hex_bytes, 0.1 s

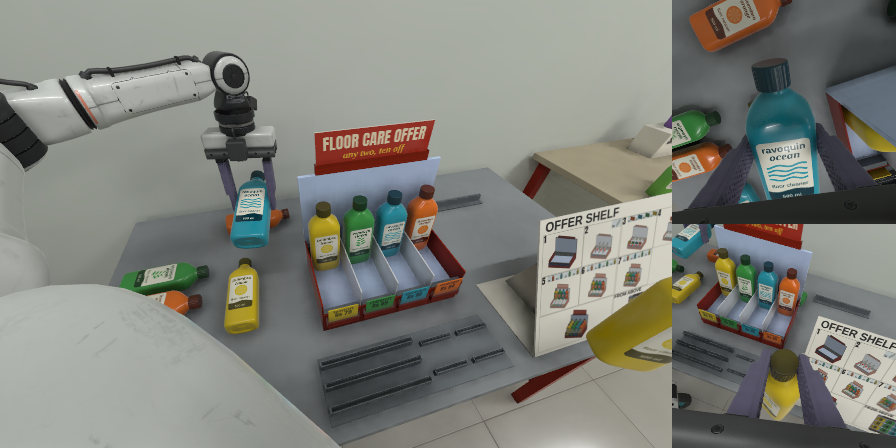R 408 207 159, -35 67 65, 88 1 47, 32. L -184 365 473, 0 100 -8, 100 1 8, 70. Base. Head 36 42. Camera 592, 0 67 74, 100 0 0

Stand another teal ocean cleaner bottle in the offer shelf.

800800800800800800FEF7C18027D97EC82D71F87A800800800800800
